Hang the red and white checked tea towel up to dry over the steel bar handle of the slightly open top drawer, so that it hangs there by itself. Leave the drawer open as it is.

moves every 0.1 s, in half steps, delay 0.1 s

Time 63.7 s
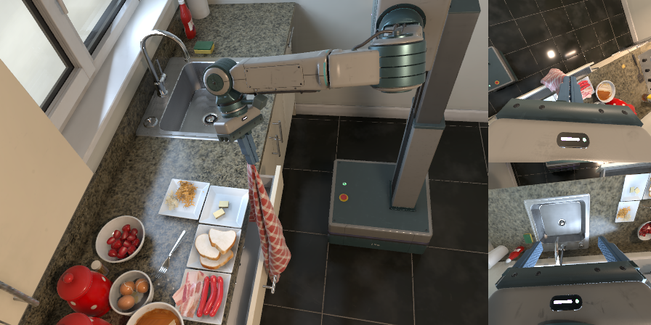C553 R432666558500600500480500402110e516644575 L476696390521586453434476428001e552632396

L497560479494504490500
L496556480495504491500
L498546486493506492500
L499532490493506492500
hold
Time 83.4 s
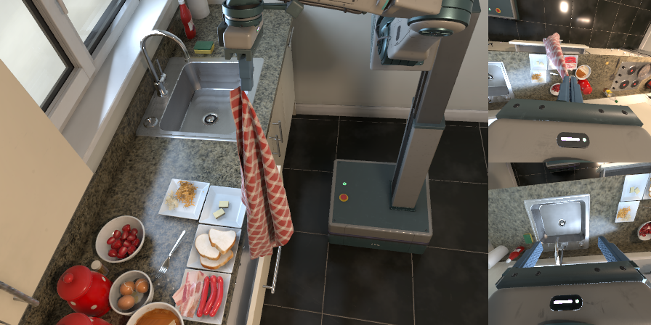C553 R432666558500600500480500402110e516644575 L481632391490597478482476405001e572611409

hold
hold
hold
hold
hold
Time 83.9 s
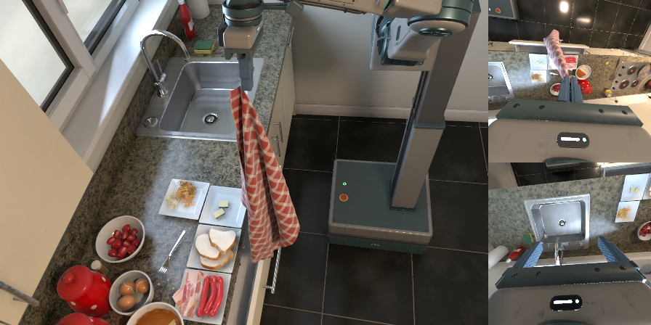C553 R432666558500600500480500402110e516644575 L481632391490597478482476405001e572611409

hold
hold
hold
hold
hold
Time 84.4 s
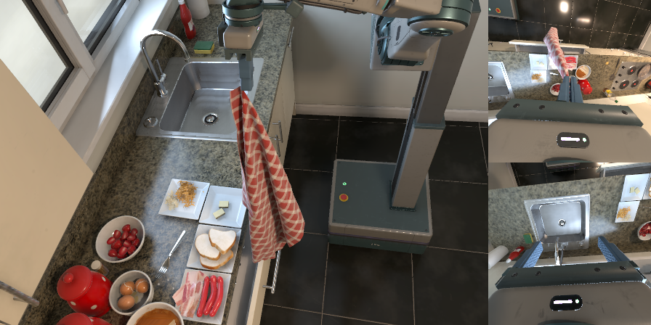C553 R432666558500600500480500402110e516644575 L481632391490597478482476405001e572611409

hold
hold
hold
hold
hold
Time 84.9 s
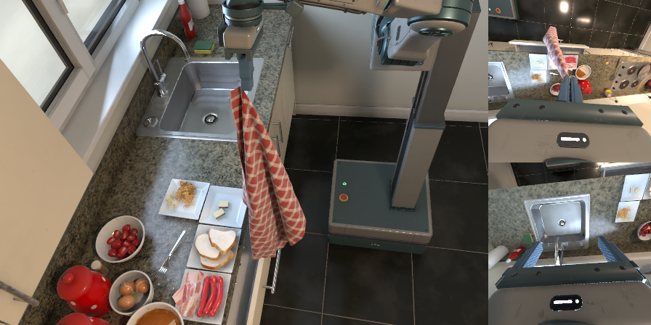C553 R432666558500600500480500402110e516644575 L481632391490597478482476405001e572611409

hold
hold
hold
hold
hold
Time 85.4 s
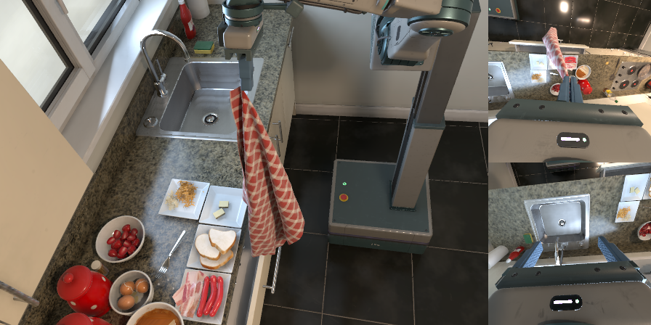C553 R432666558500600500480500402110e516644575 L481632391490597478482476405001e572611409

hold
hold
hold
hold
hold
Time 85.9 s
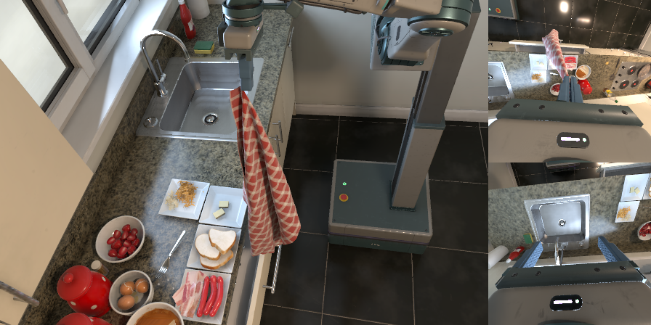C553 R432666558500600500480500402110e516644575 L481632391490597478482476405001e572611409

hold
hold
hold
hold
hold
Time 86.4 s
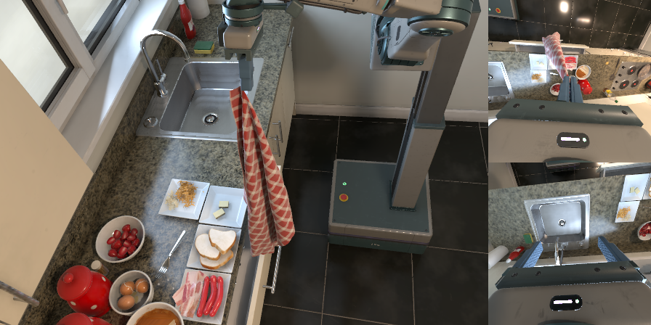C553 R432666558500600500480500402110e516644575 L481632391490597478482476405001e572611409

hold
hold
hold
hold
hold
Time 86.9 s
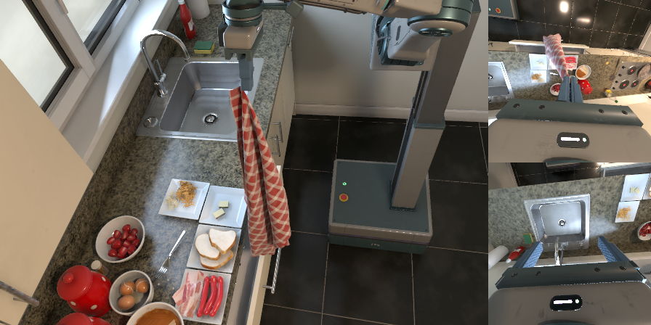C553 R432666558500600500480500402110e516644575 L481632391490597478482476405001e572611409

hold
hold
hold
hold
hold
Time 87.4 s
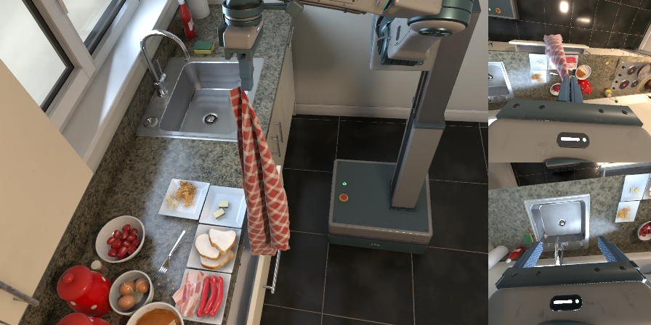C553 R432666558500600500480500402110e516644575 L481632391490597478482476405001e572611409

hold
hold
hold
hold
hold
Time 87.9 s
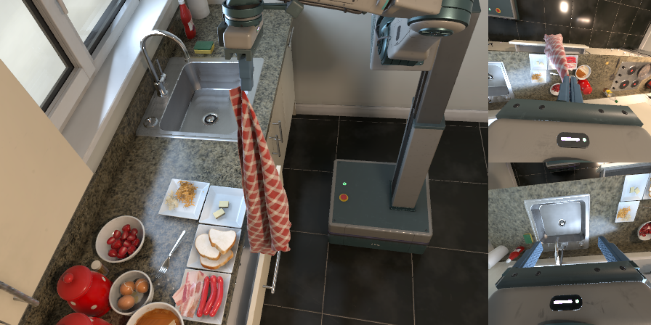C553 R432666558500600500480500402110e516644575 L481632391490597478482476405001e572611409

hold
hold
hold
hold
hold
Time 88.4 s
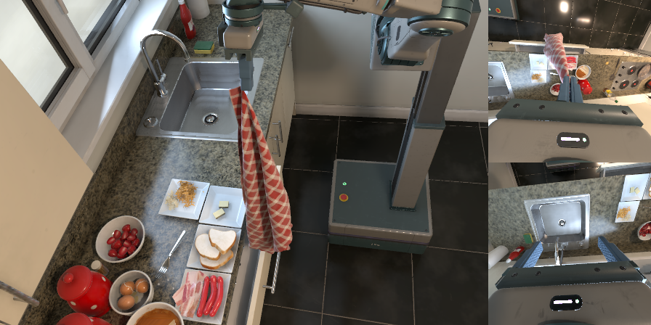C553 R432666558500600500480500402110e516644575 L481632391490597478482476405001e572611409

hold
hold
hold
hold
hold
